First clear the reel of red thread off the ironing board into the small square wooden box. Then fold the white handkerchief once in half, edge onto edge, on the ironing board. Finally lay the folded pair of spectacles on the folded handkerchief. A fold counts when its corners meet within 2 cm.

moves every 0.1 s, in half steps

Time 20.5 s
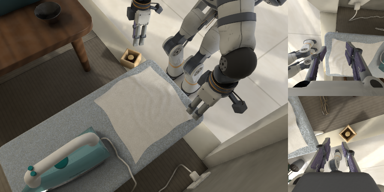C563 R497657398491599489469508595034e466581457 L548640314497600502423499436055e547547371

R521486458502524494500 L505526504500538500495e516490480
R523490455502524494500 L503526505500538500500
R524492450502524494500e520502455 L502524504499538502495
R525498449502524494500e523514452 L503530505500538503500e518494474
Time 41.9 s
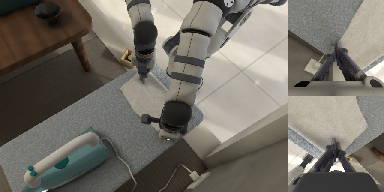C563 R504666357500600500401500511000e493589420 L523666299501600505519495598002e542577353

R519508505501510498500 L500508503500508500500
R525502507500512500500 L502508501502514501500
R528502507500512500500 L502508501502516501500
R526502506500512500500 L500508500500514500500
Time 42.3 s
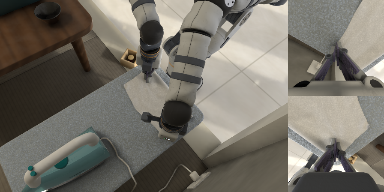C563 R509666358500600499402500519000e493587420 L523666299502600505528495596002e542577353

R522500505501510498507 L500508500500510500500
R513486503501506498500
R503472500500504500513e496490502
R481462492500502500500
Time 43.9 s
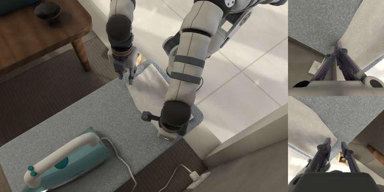C563 R488657351504600499403504526031e498590417 L523666299502600505531495595002e542577353

hold
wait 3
R500502497
hold
R500502497
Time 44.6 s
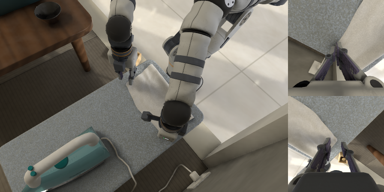C563 R488657351504600499403504526031e498591417 L523666299502600505531495595002e542577353

hold
hold
hold
R500516497
R501530496
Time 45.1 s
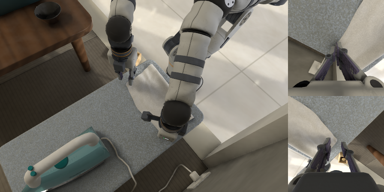C563 R488658350504600499403504526031e499592417 L523666299502600505531495595002e542577353

R501538496
R500534497
R500528497
R500520497500500500492
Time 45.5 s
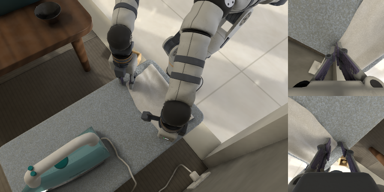C563 R488665350504600499403505526031e502597415 L523666299502600505531495595002e542577353

R498512499
R501506498500500500484
R504506498
R507506498500500500478
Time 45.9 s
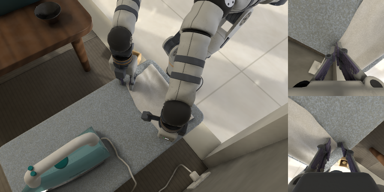C563 R488666350504600499403504526028e504598414 L523666299502600505531495595002e542577353

R511506496
R508504496500500500495
R508506496
R508504496
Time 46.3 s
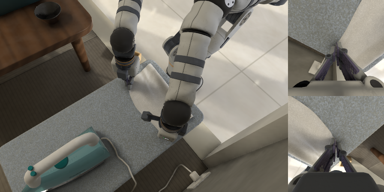C563 R490666349504600499403505526002e504598414 L523666299502600505531495595002e542577353

R510506497
R511506496
hold
hold
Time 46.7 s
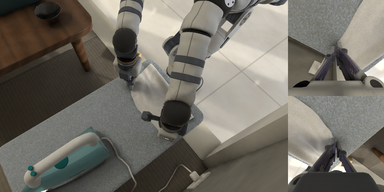C563 R492666349504600499403505526002e505598414 L523666299502600505531495595002e542577353

hold
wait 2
R501500498499498502500 L500502500
R498494496 L500498500500498500500
R489492491493494502500 L500496500500494500500
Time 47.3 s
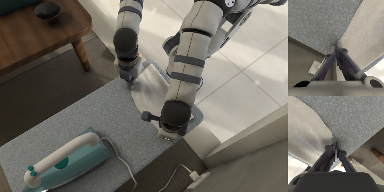C563 R492666349504600499403504525002e504597414 L523666299502600505531495595002e542576353

R483492489489490504500 L500494500500490500500
R477494487486488504500 L498496499500488500500
R477494484486486504500 L498498499500488500500
R480496487489488504500 L498500499500490500500
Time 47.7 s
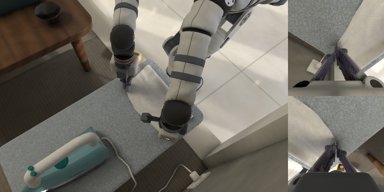C563 R488665346501600490401503516002e499595417 L523665299502600505523495597002e542576353

R485494490490492503500 L500496500500492500500
R500482500493494502500e469484516 L508484506500494500500
R516466512e460470525 L517470514
R528452522500500500500e462454526 L525454520501500498500
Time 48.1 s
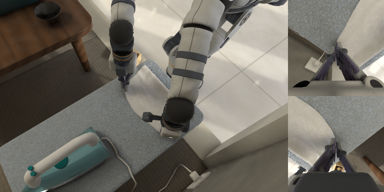C563 R487661346500599486401501512002e493591420 L525662300501600505518495598002e542573355

R534446527e469446524 L533448523502500497500
R539446531505500497500e478452521 L539446525505500494500
R541442532507500498500 L540444527507500491500
R542444534508500496500 L540444527509500489500
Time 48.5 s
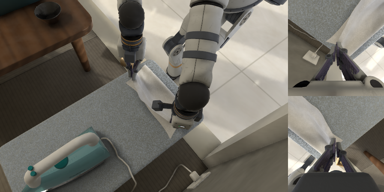C563 R495649351500599487401501512002e488580425 L532651305504600507518492598002e542562360

R544448535508500496500 L543448526509500489500
R549456539508500496500 L546452529509500489500
R552466541 L548460533507500491500
R556482545e492474517 L553474537505500494500e502474530
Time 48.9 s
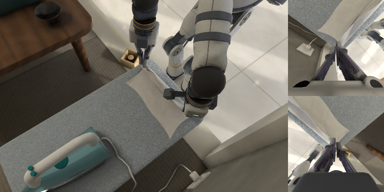C563 R505640359501600491401502512002e487571429 L541641311510599512518487598002e544555365

R556494545504500498500e492482517 L556488539504500495500
R551502538e497486510 L547496534
R540504529e500492503 L534500527
R522504517e499494504 L519500515
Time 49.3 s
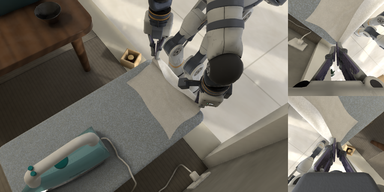C563 R515639367501600492401502512002e486567431 L550640318512598513517485597002e545550370

L506502505
hold
hold
hold
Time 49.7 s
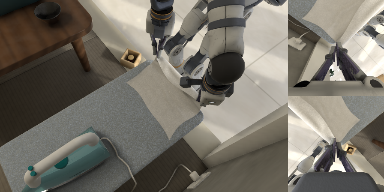C563 R516640368502600493401503512002e486567431 L551640319512598513517485597002e545550370

R500500500
hold
hold
hold
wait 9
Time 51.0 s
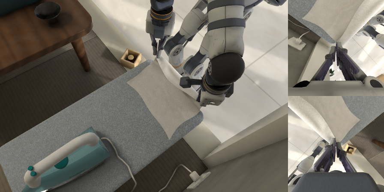C563 R516640368502600493401503512002e486567431 L551640319512598513517485597002e545550370

R488508493 L487506490499500502500
R473516486501500498500 L473512479496500505500
R461524479 L462518467495500506500
R456526475503500500500 L457522464494500508500
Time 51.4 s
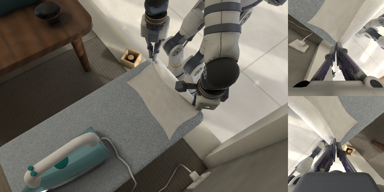C563 R511643365503600494401504512002e485570430 L547642315510599512518487598002e544553368

R457532474 L456530465493500509500
R459536475 L459536468493500509500
R463538476 L462538470493500509500
R466538475e507540485 L466540473494500508500e500514487
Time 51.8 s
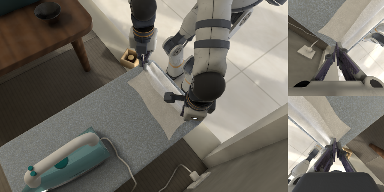C563 R503650360503600495401504512002e487577427 L538649309504600508518492598002e543558363

R469540475 L467542474495500506500e495534478
R472540478 L470542476
R474540482 L475544480
R476532481 L476536481
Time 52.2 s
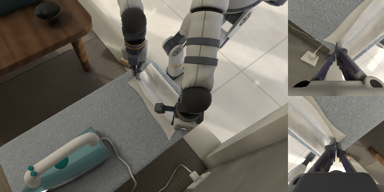C563 R497658355503600495401504512002e489585424 L532657304502600506518494598002e542566358

R480532484 L480534484
R484528488 L483530486
R487524490 L486526489
R491520493 L489522491
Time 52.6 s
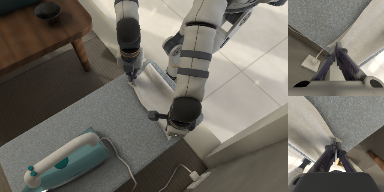C563 R493663353503600495401504512002e491590421 L528664301502600506518494598002e542572354

R494514495 L495514493499500502500
hold
hold
hold
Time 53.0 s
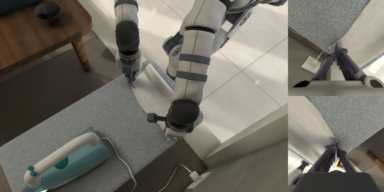C563 R492665352503600494401503512002e492592421 L528666300501600505518494598002e542574353

R497500500500500500518 L498498499500500500518
R494498501 L498496496
R489500501 L499496489
R485498503 L498496483
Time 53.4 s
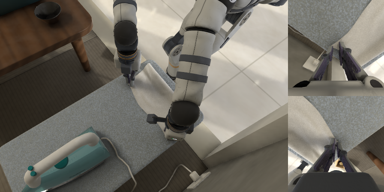C563 R491665352503600494401504512011e492592421 L527665299501600505518494598020e542574353

R489482501 L497482488
R494464501 L498466496
R500456500 L500456500
R500462500 L500460500
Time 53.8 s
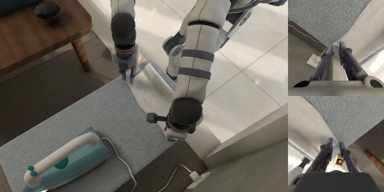C563 R490658352503600494401503512020e491588422 L527658298501600505518495598020e543571353

R500476500 L500478500
L500492500
hold
hold
R508512496500500500490 L504510511500500500492
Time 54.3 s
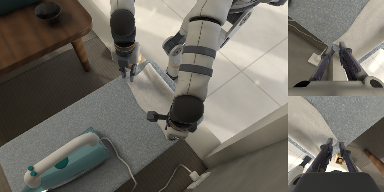C563 R490656352503600494401503512020e491586422 L527656298501600505518494598020e543570353

R515522494500500500486 L507518523500500500487
R518528494 L508522529
R514526496500500500480 L508522529500500500480
R511526496 L507526523
